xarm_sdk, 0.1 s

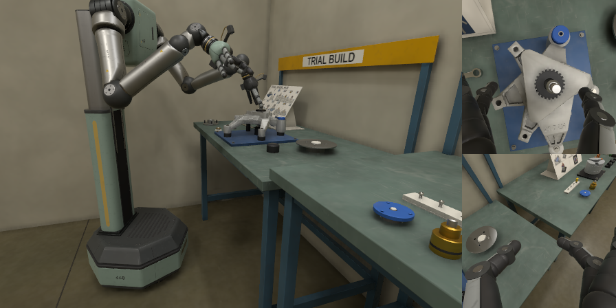R 610 -400 1113, 76 -35 -54, -43 -90 -1, 54, tips 0 -37 145, 23 102 129, 0 35 146, -23 102 130. L 682 104 959, 40 7 -91, 15 -99 -1, 124, tips 0 71 145, 23 -103 129, 0 -70 147, -23 -101 131. Base. Camera 623 -1332 1088, -6 96 -28, 100 6 1
right.set_servo_cartesian([610.2, -400.1, 1113.0, -179.1, -57.2, -25.9])
right.set_gripper_position(363)
right.move_thumb(0.0, -36.8, 144.5)
right.move_index(23.0, 102.5, 129.1)
right.move_middle(0.0, 34.8, 146.1)
right.move_ring(-23.0, 102.3, 129.5)
left.set_servo_cartesian([681.5, 103.9, 958.7, -179.6, -24.0, 8.4])
left.set_gripper_position(833)
left.move_thumb(0.0, 71.4, 145.5)
left.move_index(23.0, -102.5, 129.3)
left.move_middle(0.0, -69.9, 146.8)
left.move_ring(-23.0, -100.6, 131.0)
base.move(0.0, 0.0, 0.0)

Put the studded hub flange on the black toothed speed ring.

right.set_servo_cartesian([609.6, -399.5, 1113.5, -179.1, -57.2, -25.9])
right.set_gripper_position(367)
right.move_thumb(0.0, -37.1, 144.5)
right.move_index(23.0, 102.1, 129.3)
right.move_middle(0.0, 34.9, 146.1)
right.move_ring(-23.0, 102.0, 130.2)
left.set_servo_cartesian([651.0, 138.1, 961.0, -178.9, -25.5, 11.0])
left.set_gripper_position(713)
left.move_thumb(0.0, 61.3, 145.5)
left.move_index(23.0, -102.5, 129.5)
left.move_middle(0.0, -59.9, 146.8)
left.move_ring(-23.0, -103.2, 128.5)
base.move(0.0, 0.2, 0.0)
